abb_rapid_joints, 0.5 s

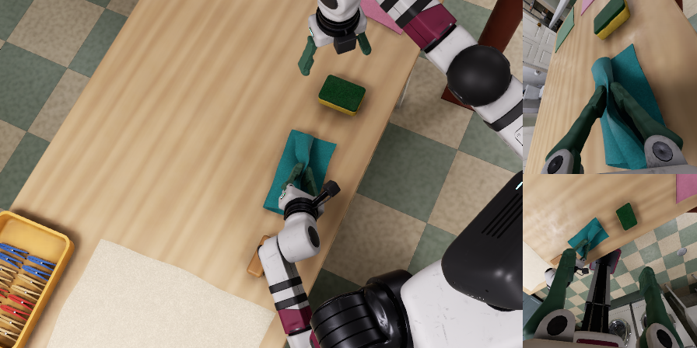R joints 110 -1 6 -156 108 -154, 523 59 1212, 0 0 -100, 0 -100 0, 100. L joints -11 11 110 -144 44 -63, 440 154 903, 80 -30 -51, -56 -68 -47, 5. Torso joints 822. Camera 5 299 2216, 33 -4 -94, -32 -94 -7
T_ROB_R: MoveAbsJ [110.1,-0.8,5.8,-156.3,108.0,-153.9], vmax, fine, tool0;
T_ROB_R: g_MoveTo 100.0;
T_ROB_L: MoveAbsJ [-10.9,10.8,109.6,-143.7,44.1,-62.8], vmax, fine, tool0;
T_ROB_L: g_MoveTo 4.7;
Set_torso [822.1];

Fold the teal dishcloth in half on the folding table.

T_ROB_R: MoveAbsJ [110.7,-0.8,4.4,-156.1,107.3,-154.3], vmax, fine, tool0;
T_ROB_L: MoveAbsJ [-11.3,10.2,109.4,-143.4,43.9,-63.6], vmax, fine, tool0;
T_ROB_L: g_MoveTo 15.7;
